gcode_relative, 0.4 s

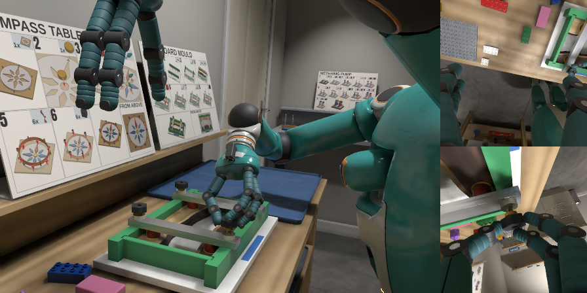R 395 104 974, -2 74 -68, -96 18 22, 17, tips 0 -21 146, 12 20 147, -12 6 146. L 470 337 1199, 0 0 -100, 0 -100 0, 126, tips 0 75 145, 12 -74 147, -12 -74 147. Base. Camera 298 702 1218, 19 -96 -19, -98 -20 5

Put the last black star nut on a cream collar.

T1 G91 G1 X0.0 Y0.1 Z-2.7 A0.0 B0.0 C0.0 S2.3
